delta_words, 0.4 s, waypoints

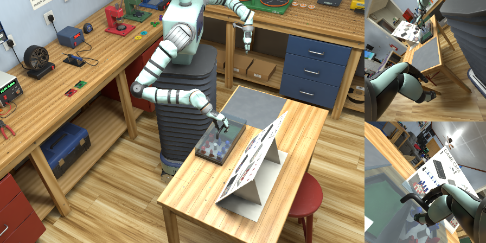R 122 1229 1219, 20 96 -20, 80 -28 -54, 31, tips 13 17 105, 18 61 105, 4 61 105. L 315 1177 1824, 0 100 0, -3 0 100, 16, tips 13 -19 105, 12 -59 105, 5 -36 62. Base. Camera 1320, -4 69 72, 100 6 0

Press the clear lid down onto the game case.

R right 1 up 71 near 1 tipaway 8 tipleft 8 close 1t500501500i500500501m500500500 L right 0 tipaway 0 close 1t500500500i500500500m500500500
